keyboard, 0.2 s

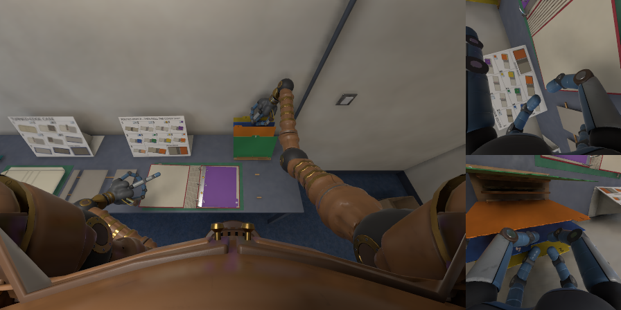R 148 785 707, -44 90 0, -64 -31 71, 30, tips 0 -25 179, 25 0 179, 0 25 179, -23 0 178. L -507 845 303, 30 70 65, 44 51 -74, 24, tips 0 22 162, 143 0 160, 0 -22 163, -146 0 158. Base. Head 0 60. Camera 1011, 0 87 49, 100 0 0

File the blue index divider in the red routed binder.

R> f8 s1
